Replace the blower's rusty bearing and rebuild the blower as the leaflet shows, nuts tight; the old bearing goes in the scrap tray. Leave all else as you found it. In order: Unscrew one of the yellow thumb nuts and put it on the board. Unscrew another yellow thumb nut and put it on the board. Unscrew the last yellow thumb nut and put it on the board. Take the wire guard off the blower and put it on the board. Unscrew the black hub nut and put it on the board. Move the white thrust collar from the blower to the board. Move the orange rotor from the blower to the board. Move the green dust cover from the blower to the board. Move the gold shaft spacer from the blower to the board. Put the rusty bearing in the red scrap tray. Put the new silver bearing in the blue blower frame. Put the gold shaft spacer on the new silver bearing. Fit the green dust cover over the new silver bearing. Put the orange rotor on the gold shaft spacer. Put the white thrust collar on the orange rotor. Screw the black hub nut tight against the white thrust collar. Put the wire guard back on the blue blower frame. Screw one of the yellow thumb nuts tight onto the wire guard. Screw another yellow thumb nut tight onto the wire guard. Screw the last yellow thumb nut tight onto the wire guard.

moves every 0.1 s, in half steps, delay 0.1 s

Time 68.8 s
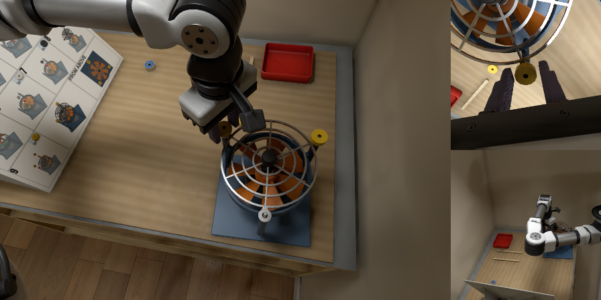C563 R495608312501600500416500446035e406556326

R500500500500626500500
R500500500500624500500
R500500500500624500500
R500500500500624500500
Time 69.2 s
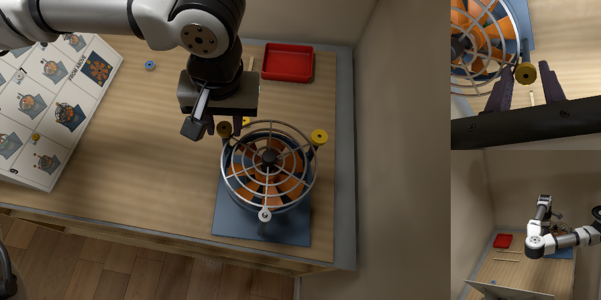C563 R495608312500600499405501530035e406560326

R500500500500624500500
R500500500500624500500
R500500500500616500465
R501500502500576500500e503516501
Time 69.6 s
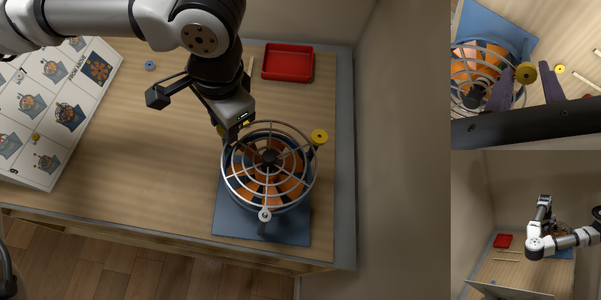C563 R495608312500600499460501592035e407562327

R501500502500532500500
R500500500
hold
hold
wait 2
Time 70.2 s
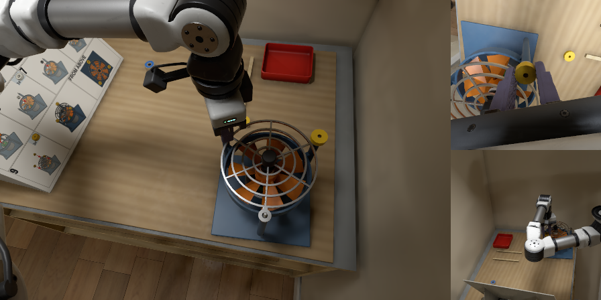C563 R495608312500600499473501596026e407564327

hold
hold
R499500498
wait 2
R497500499500454500500
R497500499500406500500
R497500499500382500500
R499500498500380500500
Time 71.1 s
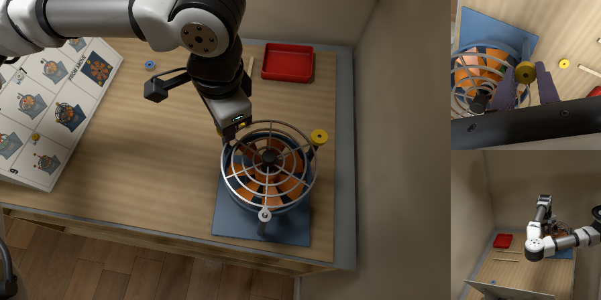C563 R495608312501600499438501578026e406562327

R499500496500380500500
R499500496500378500500e497486499
R499500496499378503500
R499500496498378501500
